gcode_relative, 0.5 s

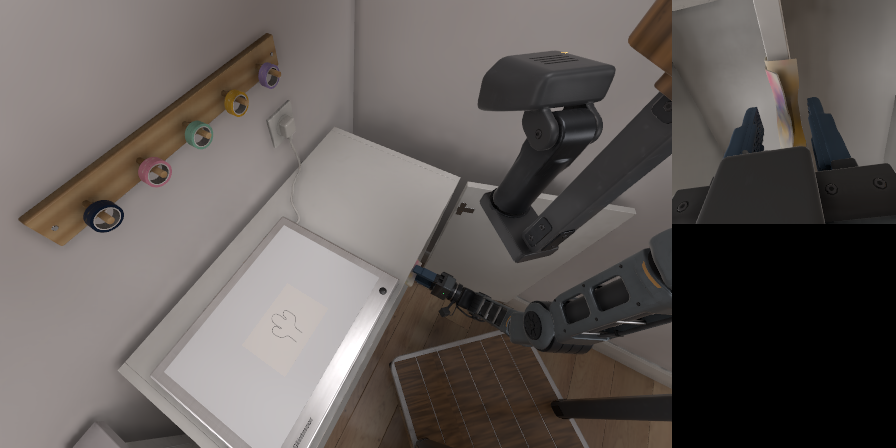R 586 154 445, 70 72 0, -1 0 -100, 44. Camera 242 479 1446, 51 -9 -85, -22 -97 -4

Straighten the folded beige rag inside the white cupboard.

G91 G1 X1.0 Y2.0 Z-1.9 A-2.6 B2.6 C0.4 S44.4
